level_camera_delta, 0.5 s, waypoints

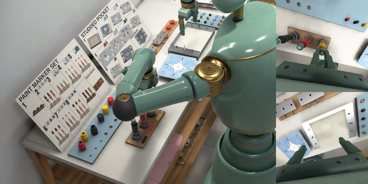R 112 1236 1710, 0 100 0, 58 0 81, 110. L -97 1253 1264, 0 100 0, 44 0 90, 17. Base. Camera 1379, -8 69 72, 99 11 0

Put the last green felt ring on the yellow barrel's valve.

R500500500 L500500500500500500515 B500500500
